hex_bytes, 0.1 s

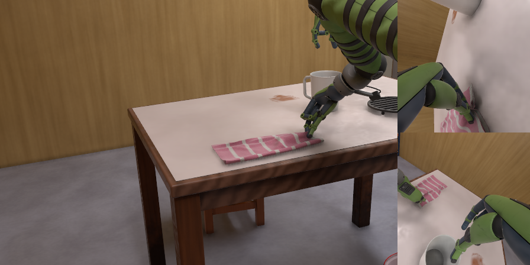R 407 227 1432, -7 100 -2, -95 -8 -31, 28, tips 16 11 146, 15 74 144, 6 33 81. L 285 432 1171, -56 80 -22, 31 -4 -95, 1, tips 14 -22 147, 16 -39 142, 6 -37 76. Camera 452, -2 33 94, 100 7 0

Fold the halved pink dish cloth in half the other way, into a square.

8088027FE800800800C0F8008008008008008008008008007928027C68088D37F5FFF800800800800800800800800800
